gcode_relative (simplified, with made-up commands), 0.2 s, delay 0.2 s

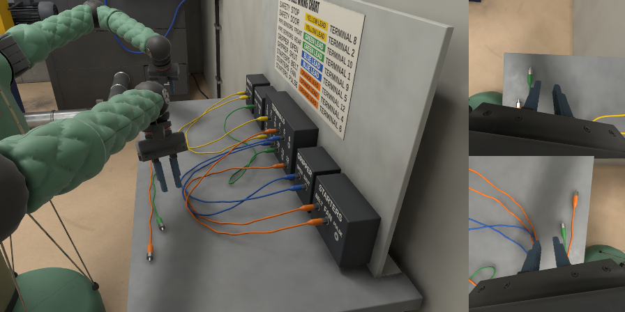R 626 -229 92, 18 -38 -91, -92 -40 -1, 25. L 571 446 88, 5 42 -90, 100 -10 0, 25. Base. Camera 715 -967 600, 7 86 -51, 100 -9 0

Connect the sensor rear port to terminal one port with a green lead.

T1 G91 G1 X-8.0 Y-7.8 Z-13.6 A-0.2 B-0.3 C-0.6 S24.7
T2 G91 G1 X-10.1 Y6.1 Z-14.3 A-0.1 B0.0 C1.9 S24.7
